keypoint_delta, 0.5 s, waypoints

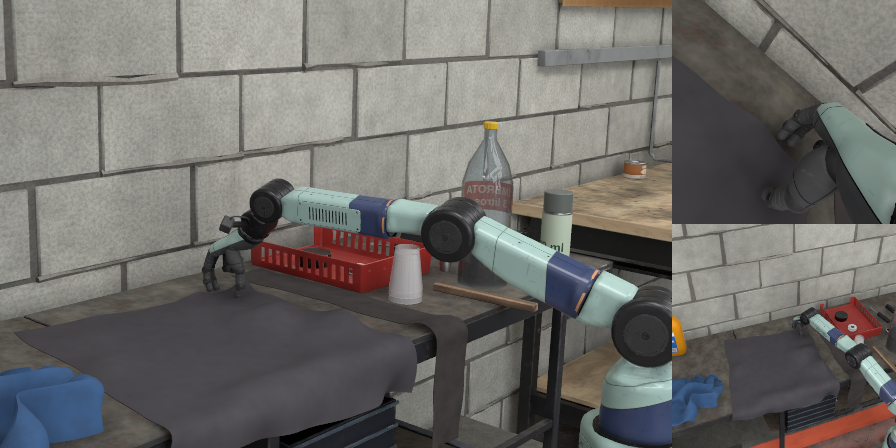R -217 607 2066, -3 100 3, -77 -4 63, 57, tips 15 10 124, 24 82 126, 6 81 125, -10 40 66, -21 39 60. Camera 1524, 1 22 98, 100 -2 0

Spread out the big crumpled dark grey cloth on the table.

R503506497499494502528504478t501510500i500490500m500491500r500500500l500500500
